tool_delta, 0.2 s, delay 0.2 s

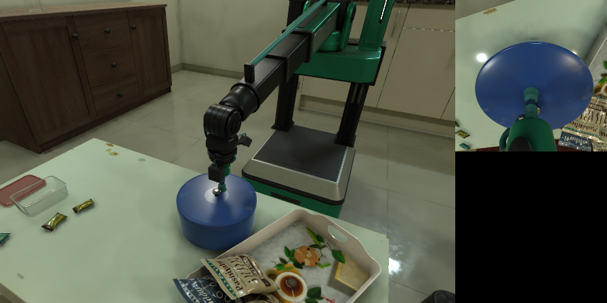R -6 453 551, 0 100 0, 89 0 -46, 0. Camera 548, 1 52 85, 100 -2 0

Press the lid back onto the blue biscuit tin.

R500482494500500500500
